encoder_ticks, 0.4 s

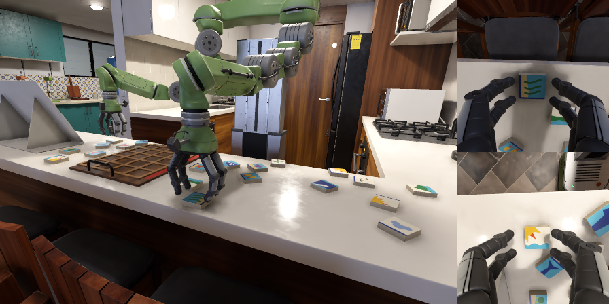R joints 52 -10 72 47 126 141 -15, 355 -540 1007, 0 0 -100, 1 100 0, 60, tips 18 -38 147, 18 38 147, -18 38 147, -18 -38 147. L joints -7 55 10 28 142 114 -121, 689 127 994, -1 0 -100, 0 -100 0, 60, tips 18 38 147, 18 -38 147, -18 -38 147, -18 38 147. Torso joints 819. Base. Camera 1131 413 1225, -87 -41 -26, -43 90 2
2634,1932,2872,2585,3477,3648,1875,60,18,-38,147,18,38,147,-18,38,147,-18,-38,147,1973,2671,2166,2361,3669,3341,674,60,18,38,147,18,-38,147,-18,-38,147,-18,38,147,819,0,0,2048

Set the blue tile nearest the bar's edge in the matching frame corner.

2634,1932,2872,2585,3477,3648,1875,60,18,-38,147,18,38,147,-18,38,147,-18,-38,147,1973,2682,2133,2355,3691,3298,695,60,18,38,147,18,-38,147,-18,-38,147,-18,38,147,819,0,0,2048
